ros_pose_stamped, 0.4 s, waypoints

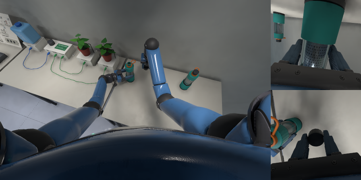R 598 -122 209, 14 2 -99, -15 -99 -5, 38. L 629 5 96, 37 -91 -21, 92 38 0, 66. Base. Camera 92 -5 850, 44 -3 -90, -7 -100 0
right_pose: {position: {x: 0.5983, y: -0.1217, z: 0.2092}, orientation: {x: -0.995, y: 0.074, z: -0.071, w: 0.018}}
right_gripper: {position: 0.0378}
left_pose: {position: {x: 0.6294, y: 0.0045, z: 0.0961}, orientation: {x: 0.432, y: 0.646, z: -0.352, w: 0.523}}
left_gripper: {position: 0.0655}
base: {forward: 0.0000, left: 0.0000, turn_left: 0.000}

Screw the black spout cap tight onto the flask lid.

right_pose: {position: {x: 0.6225, y: -0.0874, z: 0.2390}, orientation: {x: -0.997, y: 0.033, z: -0.062, w: 0.016}}
right_gripper: {position: 0.0002}
left_pose: {position: {x: 0.6295, y: 0.0042, z: 0.0963}, orientation: {x: 0.431, y: 0.647, z: -0.351, w: 0.522}}
left_gripper: {position: 0.0556}
base: {forward: 0.0001, left: -0.0001, turn_left: 0.001}
